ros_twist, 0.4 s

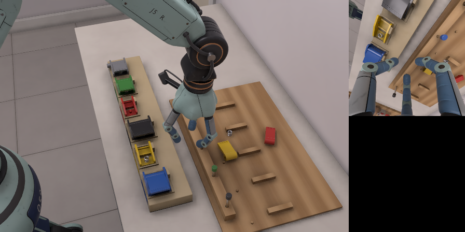R 442 -14 107, -8 -1 -100, 99 9 -8, 43, tips 0 -29 147, 25 14 147, -25 15 146. Base. Camera 273 -580 794, 16 67 -73, 97 -23 0

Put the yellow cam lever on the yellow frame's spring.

twist: {linear: {x: 0.079, y: -0.004, z: 0.000}, angular: {x: -0.02, y: 0.06, z: 1.18}}
gripper: {position: 0.042}
thumb: {thumb_x: 0.000, thumb_y: 0.000, thumb_z: 0.000}
index: {index_x: 0.000, index_y: 0.000, index_z: 0.000}
middle: {middle_x: 0.000, middle_y: 0.000, middle_z: 0.000}
cmd_vel: {linear: {x: 0.000, y: 0.000}, angular: {z: 0.000}}
